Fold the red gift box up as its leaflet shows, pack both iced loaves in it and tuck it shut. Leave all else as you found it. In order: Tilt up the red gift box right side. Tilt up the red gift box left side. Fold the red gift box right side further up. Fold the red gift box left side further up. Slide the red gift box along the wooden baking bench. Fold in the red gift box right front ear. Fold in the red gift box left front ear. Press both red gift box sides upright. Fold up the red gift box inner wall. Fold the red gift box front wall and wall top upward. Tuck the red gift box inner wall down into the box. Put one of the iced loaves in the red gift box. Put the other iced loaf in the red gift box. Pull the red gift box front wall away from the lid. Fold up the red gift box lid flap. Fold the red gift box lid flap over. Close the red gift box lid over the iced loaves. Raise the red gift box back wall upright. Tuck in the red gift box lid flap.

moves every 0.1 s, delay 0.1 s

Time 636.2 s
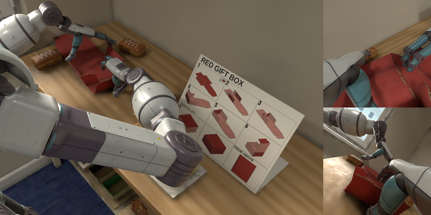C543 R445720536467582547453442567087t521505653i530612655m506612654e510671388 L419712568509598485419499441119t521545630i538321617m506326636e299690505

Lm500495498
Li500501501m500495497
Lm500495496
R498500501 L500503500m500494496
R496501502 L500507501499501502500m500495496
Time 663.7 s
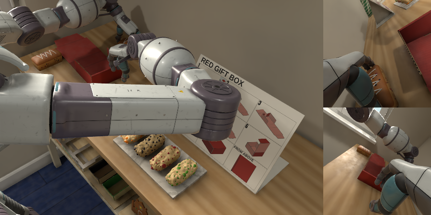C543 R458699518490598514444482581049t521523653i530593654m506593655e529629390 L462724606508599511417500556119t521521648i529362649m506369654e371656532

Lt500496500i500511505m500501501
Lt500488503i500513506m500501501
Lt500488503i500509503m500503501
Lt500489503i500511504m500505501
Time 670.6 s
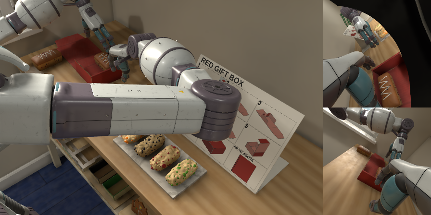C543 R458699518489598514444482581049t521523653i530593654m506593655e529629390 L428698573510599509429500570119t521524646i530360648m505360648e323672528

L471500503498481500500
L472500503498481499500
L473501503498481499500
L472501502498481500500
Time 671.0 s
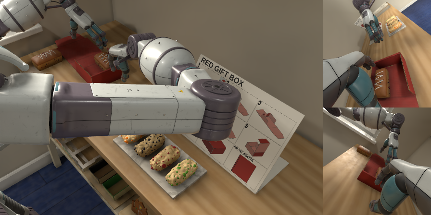C543 R458699518490598514444482581049t521523653i530593654m506593655e529629390 L416698574508599509412503548119t521524646i530360648m505360648e308674523

L472501502498482500500
L472501503498482500500
L472501503498481500500
L472501503498481500500
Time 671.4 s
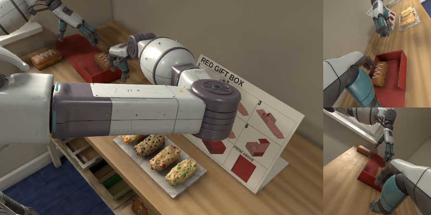C543 R458699518489598514444482581049t521523653i530593654m506593655e529629390 L405698575505600508403503522119t521524646i530360648m505360648e293675517

L472501503498482500500
L472501503499482500500
L472500503499481500500
L472501503498481500500
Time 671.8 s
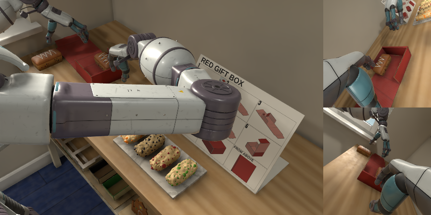C543 R458699518489598514444482581049t521523653i530593654m506593655e529629390 L393699576503600506400504495119t521524646i530360648m505360648e280674511

L472500503498481501500
L472500502498482501500
L472500502498482500500
L472501503499481500500
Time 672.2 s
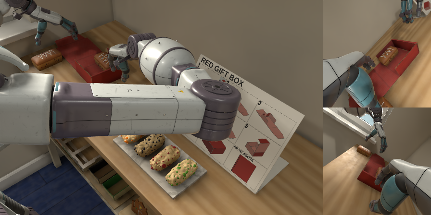C543 R458699518489598514444482581049t521523653i530593654m506593655e529629390 L381699577502600504405503468119t521524646i530360648m505360648e270673504

L472501503499481501500
L471501503498481501500
L472505503498482501500
L475512503499483501500
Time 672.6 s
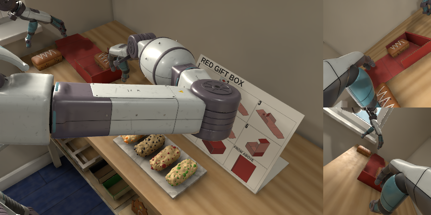C543 R458699518489598514444482581049t521523653i530593654m506593655e529629390 L369699578501600501418502443119t521524646i530360648m505360648e262673496

L482513502499488501500
L491507501
L498501501500499500500
hold
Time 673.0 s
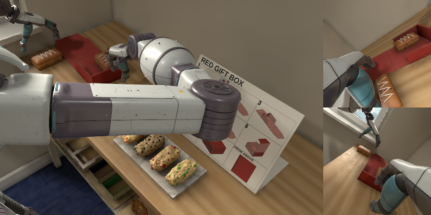C543 R458699518490598514444482581049t521523653i530593654m506593655e529629390 L362703579501600500427500432119t521524646i530360648m505360649e259675490

hold
hold
L502512501t500502499i500498499m500498499
L503523502500500501500t500505496i500495496m500495496
L504529502t501508495i500492494m500492494
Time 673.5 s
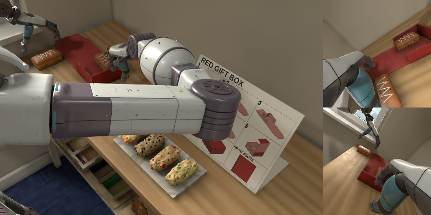C543 R458699518490598514444482581049t521523653i530593654m506593655e529629390 L363706579500600500427500432119t521525646i530359647m505359648e259676490

L503526502500501500500t500508495i500492494m500492494
L502525501t500506496
L500524500
L500523499i500499499
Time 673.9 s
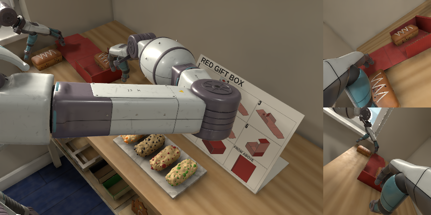C543 R458699518490598514444482581049t521523653i530593654m506593655e529629390 L364717580500600500426500433119t522533640i530351641m505350642e261679488

L501522499501500500500
L501514500
hold
hold
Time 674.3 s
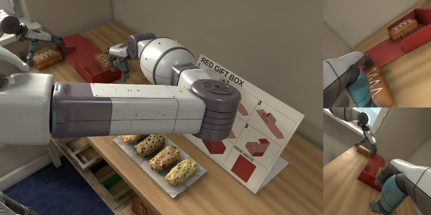C543 R458699518490598514444482581049t521523653i530593654m506593655e529629390 L364724580500600500426500433119t521534640i530350640m505350641e263682485

hold
Lt501498501i500502502m500502502
Lt501494503i500505504m500506504
Lt501491505i500509506m500509506
Lt500490506i500511507m500510507
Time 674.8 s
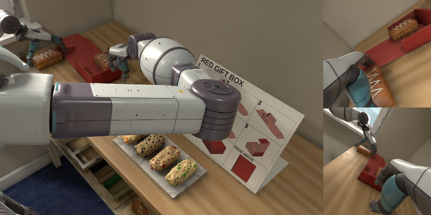C543 R458699518490598514444482581049t521523653i530593654m506593655e529629390 L364724580500600500426500433119t521531642i530353643m505354644e263682485

Lt500491506i500511508m500511508
Lt500495503i500510507m500511507
Lt500497502i500511506m500512505
Lt500502499i500504501m500511502
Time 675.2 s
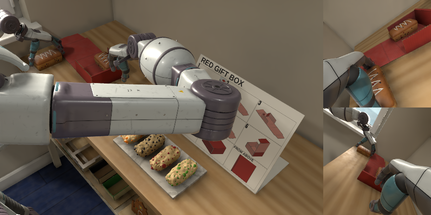C543 R458699518490598514444482581049t521523653i530593654m506593655e529629390 L364724580500600501426500433119t521521648i530364651m505367653e263682485

Lt500509494m500511500
Lt500500499i500504502m500499500
Lt500486505i500507503m500498501
L500500500t500477508i500511504m500498501
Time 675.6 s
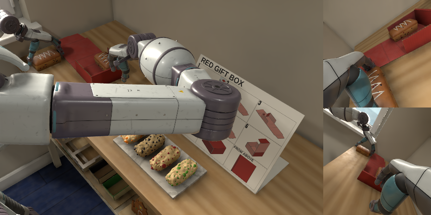C543 R458699518490598514444482581049t521523653i530593654m506593655e529629390 L364724580500600500426500433119t521527645i530369653m505374654e263682485

Lt500482506i499511503m500504500
L500500500t501486504i499514504
L501492501t501489503i499513504m500507501
L501482501i499513504
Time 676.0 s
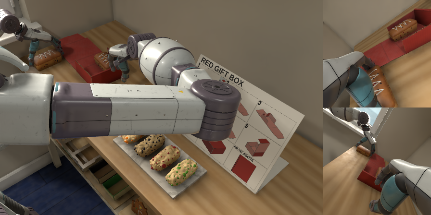C543 R458699518490598514444482581049t521523653i530593654m506593655e529629390 L364724580499600500426499433119t522520649i530367652m505371654e262682486

L502471500t498490502
L504464498e500492510
L507457497e502491514
L508456498
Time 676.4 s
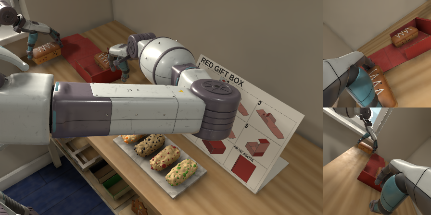C543 R458699518490598514444482581049t521523653i530593654m506593655e529629390 L365711579500600501426500433119t523520649i530366652m505371655e262679488

L506472499
L503489500t497491502i500514505m501507501
hold
hold
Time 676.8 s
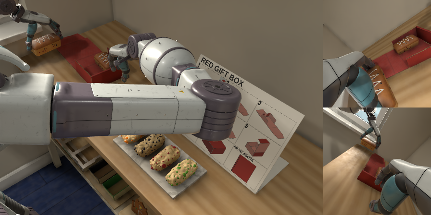C543 R458699518490598514444482581049t521523653i530593654m506593655e529629390 L368702579500600500426500433119t522520649i530366652m506371655e262676493

L508499497500508500500
L516499494500516500500
L521498493500519500500
L521499493499519500500t499491502i499516505
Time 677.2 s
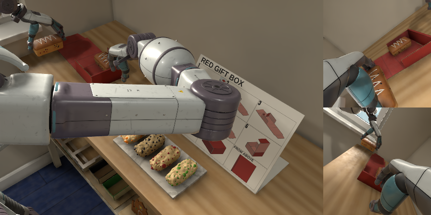C543 R458699518490598514444482581049t521523653i530593654m506593655e529629390 L371701577500600501417500444119t521520649i531366652m506371655e263674495

L520499493499519500500
L519499493500520500500
L520499493500520499500
L521499493500519499500
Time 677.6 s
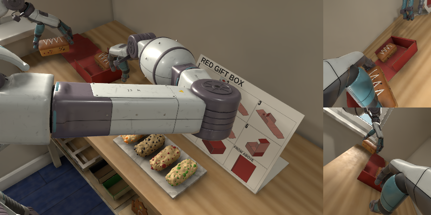C543 R458699518490598514444482581049t521523653i530593654m506593655e529629390 L380701574499600501405499469119t521521649i531366652m506372655e266671502

L521499493499519500500e520503514
L521499493499519500500
L520499493499520500500
L520500492500520500500i498517505
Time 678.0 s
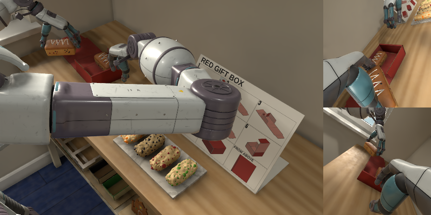C543 R458699518490598514444482581049t521523653i530593654m506593655e529629390 L389701572500600500400500497119t521521649i531366652m506372655e274672508

L520499492500519500500
L520499492500519500500
L520498493499519500500
L521499493499519500500
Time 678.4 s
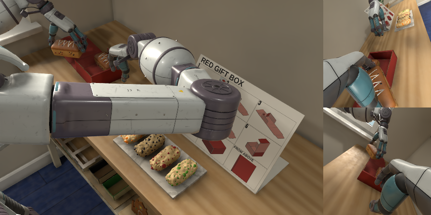C543 R458699518490598514444482581049t521523653i530593654m506593655e529629390 L397701568500600501403499526119t521521649i530367652m506372655e284672514

L521499493500519500500
L521499493500519500500
L520499493500519500500
L520498493500519500500
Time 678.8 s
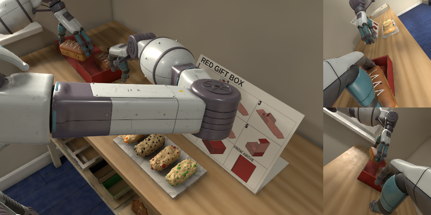C543 R458699518490598514444482581049t521523653i530593654m506593655e529629390 L406701565500600501414500551119t521521649i530367652m506372655e296673520

L520499492500519501500
L521499491500519501500
L523502487500518501500
L524504484499515500500
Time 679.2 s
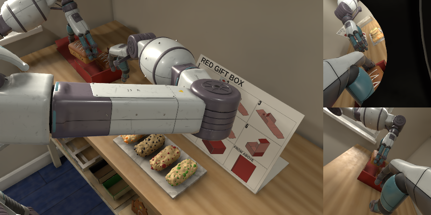C543 R458699518490598514444482581049t521523653i530593654m506593655e529629390 L414701562500600501432499573119t521521649i530367652m506372655e308672525

L516503489499509500500
L506500496
hold
hold
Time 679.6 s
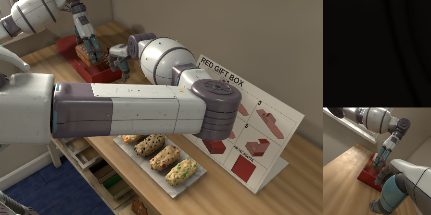C543 R459699518490598514444482581049t521523653i530593654m506593655e529629390 L420702558500600500440500580119t521521649i530367652m506372655e317673526

hold
hold
L499513501
L498526501
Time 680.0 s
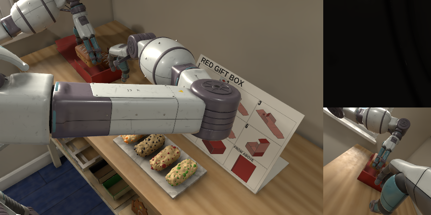C543 R458699518490598514444482581049t521523653i530593654m506593655e529629390 L419703558500600500440500580119t521521649i530367652m506372655e316673526

L497532501
L497527501501500500500
L499523501
L500521499
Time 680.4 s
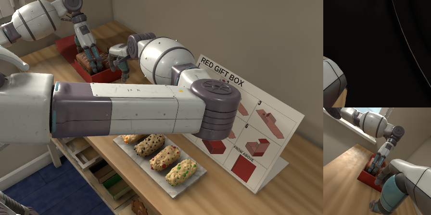C543 R458699518490598514444482581049t521523653i530593654m506593655e529629390 L418715559500600500440500580119t521521649i530367652m506372655e316676523

L501518499
L500516500
L500510499
L499504499
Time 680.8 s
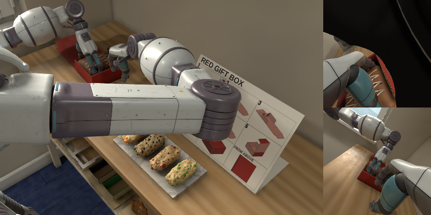C543 R458699518490598514444482581049t521523653i530593654m506593655e529629390 L419723559500600500440499580119t521521649i530367652m506372655e316678522

hold
hold
L500502500t500493502i500512504m500505501
Lt500497500i500504501m500502500
Lt500501500i499500500m500499500
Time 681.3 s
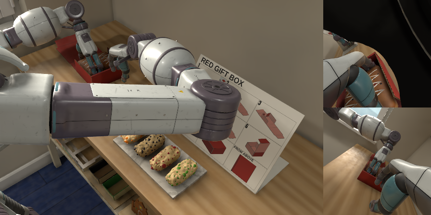C543 R458699518490598514444482581049t521523653i530593654m506593655e529629390 L419723559500600501440499580119t521521649i530366652m506372655e316679521

Li499500500
Lt500499500m500498500
Lt500499500i500498499m500498499
Lt500502498i500498498m500497498
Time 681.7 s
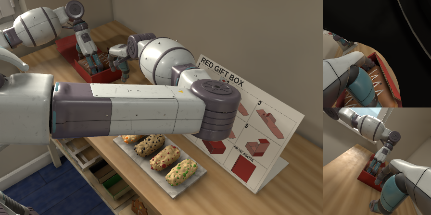C543 R458699518490598514444482581049t521523653i530593654m506593655e529629390 L419723559500600501440499580119t521523648i530364651m506370655e316679521

Lt499504496i500494495m500492495
Li500492494m500492495
Lt500500498m500493496
Lt501498501i500500499
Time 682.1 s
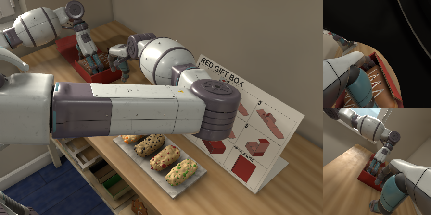C543 R458699518490598514444482581049t521523653i530593654m506593655e529629390 L419723559500600500440499580119t520527644i530358647m506363650e316679521

Lt503497502i500504502
Lt503498502m500497499
Lt501498501
Lt499499501
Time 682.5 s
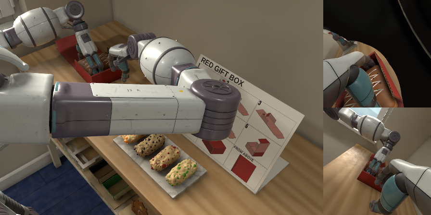C543 R458699518490598514444482581049t521523653i530593654m506593655e529629390 L418723559500600501440499580119t523524646i530361648m505362649e316679521

Lm501497500
Ri500501500 Lt499500500
Rt500503500i500497500m500496500 L500495499
Rt500507500i500494500m500493500 L500488499
Rt500510500i500490500m500490500 L500477501m500498499
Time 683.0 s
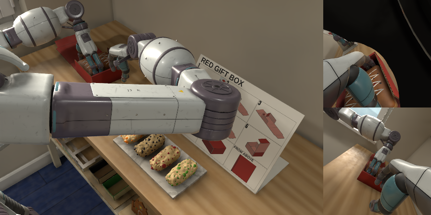C543 R458699518490598514444482581046t522524653i530591654m506591655e529629390 L418722559500600501440499580119t522523646i530361648m506360650e316679521

Rt500510500i500491500m500495500 L499468502
Rt500503500i500496500m500495500 L498460504m500499499
Rt500503500i500497500m500497500 L498456505499499499500m500501500
R495502508499500499500 L494465515497497498500m500502500
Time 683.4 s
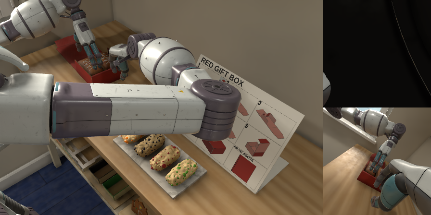C543 R458699518490598514444482581029t522533653i530582654m506583655e529629390 L418708560500600501440499580119t522523646i530361648m506359649e315675524

R487504521497499498500t501513497i500492498m500496498 L487480530495493496500
R481506532496498497500t500501500i500499500m500499500 L482497542493491494500
R479506536496499497500t500506499i500497500m500497500e486499545 L480506547493490494500
R480505535496499497500t499495501i500504501m500501501e484497544 L480510546493489494500
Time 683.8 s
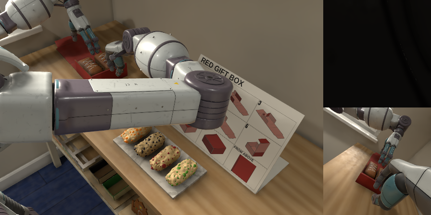C543 R453701526492599510442487581019t522540652i530578654m506580654e526630400 L413701572507600493433509573119t522523646i530361648m506360649e314671527

R482505533497499496500i500502501e482497543 L481509544494489494500
R481508532496499496500e478499544 L487507532496492495500
R479515532494499495500t500498501m500501500e475501546 L494504515
R483514525495499496500e479501536
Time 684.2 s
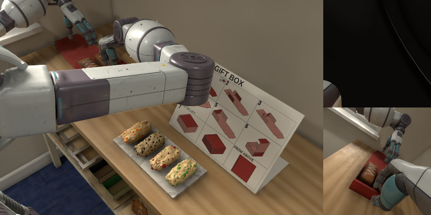C543 R445704540497600503441496580024t521536653i530580655m506580654e518629419 L407704587516598486425521563119t522523646i530361648m506360649e315669528

L500500500501499500500
hold
R501499498 L501499498
hold
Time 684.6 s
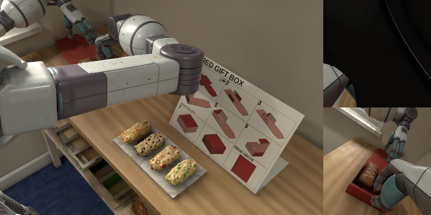C543 R442707545500600500440500580025t521536654i530580655m506581654e513629428 L407704588516598487424521562119t522523646i530361648m506360649e314669528

hold
hold
R499500501 L499501502
hold
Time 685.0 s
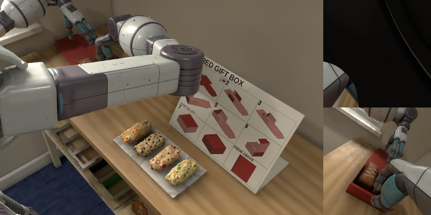C543 R442707545500600500440500580025t521536654i530580655m506581654e513629428 L407704588516598487424520562119t522523646i530361648m506360649e314670528

R500500500
hold
hold
hold
Lt500499501i499502501m499511502
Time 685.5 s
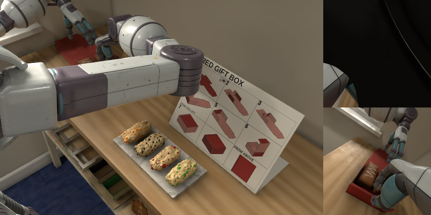C543 R442707545499600500440500580025t521536654i530580655m506581654e513629428 L407704588516598487424520562119t522523646i530361648m506360649e314670528

Lt500496503i496505503m499540497
Lt500492505i493508505m501574471
Lt500490505i493508504m503569453
Lm503541451
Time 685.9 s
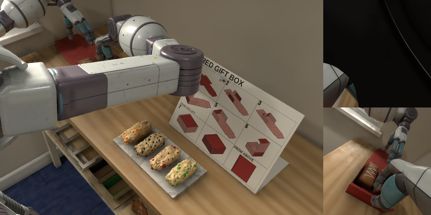C543 R442707545499600500440500580025t521536654i530580655m506581654e513629428 L407704588516598487424520562115t521520649i526365650m506404644e314670528

Lt500497501m501513476
Lm500503491
Lm500501495
R500502500
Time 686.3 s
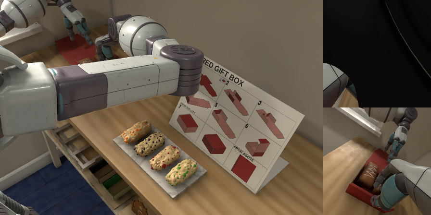C543 R442707545499600500440500580025t521536654i530580655m506581654e513629428 L407704588516598487424520562085t522513652i521370653m508445598e314670528

R500511499
R501520498
R501525498
R501522499501500499500
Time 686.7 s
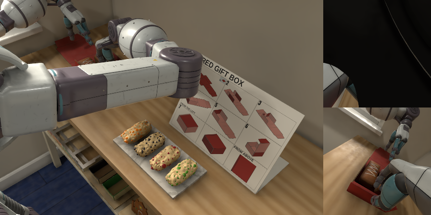C543 R442711544499600500440500580025t521536654i530580655m506581654e512632428 L407705588516598487424520562085t521514652i521370653m508446593e314670528

R500514499
hold
hold
hold
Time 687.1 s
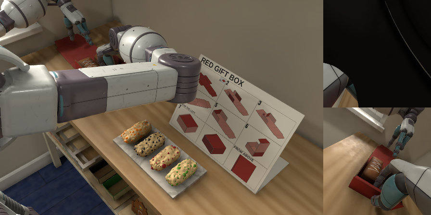C543 R442717544500600500440500580025t521536654i530580655m506581654e511635428 L407704588516598487424520562085t521514652i521370653m508446593e314670528

hold
hold
R500499499
hold
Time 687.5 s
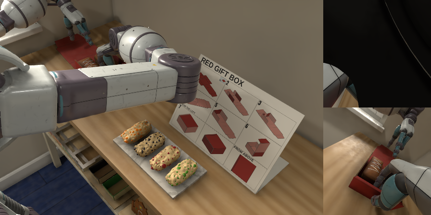C543 R442717544500600500440500580025t521536654i530580655m506581654e511635428 L407705588516598487424520562085t521514652i521370653m508446593e314670528

hold
hold
Rt500503500i500497500m500498500
Rt500506500i500494500m500495500
Rt500506500i500494500
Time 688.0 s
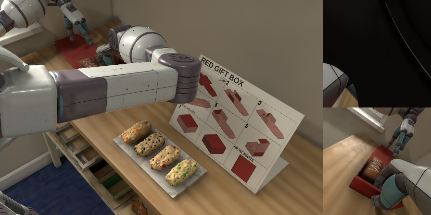C543 R442717544500600500440500580022t521537654i530579655m506580654e512635428 L407704588516598487424520562085t521514652i521370653m508446593e314670528

Rt500506500i500494500m500495500
Rt500505500i500494500m500495500
Rt500505500i500494500m500495500
Rt500501500i500493500m500495500
